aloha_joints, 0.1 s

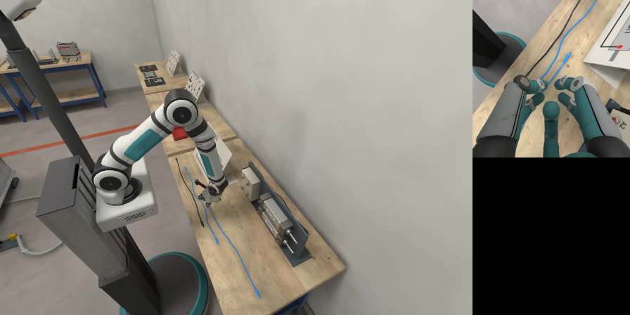R joints 10 45 125 53 32 -45, 413 44 142, -10 45 -89, 95 -22 -22, 26, tips 0 -23 147, 22 -7 147, 12 16 147, 12 -17 93, -19 -7 147. Torso joints 920. Base. Camera 223 -696 1090, 33 68 -65, 90 -43 1
[0.181, 0.789, 2.187, 0.919, 0.559, -0.788, 0.17, 0.000, -0.023, 0.147, 0.022, -0.007, 0.147, 0.012, 0.016, 0.147, 0.012, -0.017, 0.093, -0.019, -0.007, 0.147, 0.920, 0.000, 0.000, 0.000]

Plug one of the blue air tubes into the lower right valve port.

[0.121, 0.832, 2.177, 1.079, 0.541, -0.724, 0.17, 0.000, -0.023, 0.147, 0.021, -0.007, 0.147, 0.012, 0.016, 0.147, 0.012, -0.017, 0.093, -0.019, -0.007, 0.147, 0.920, 0.000, 0.000, 0.000]
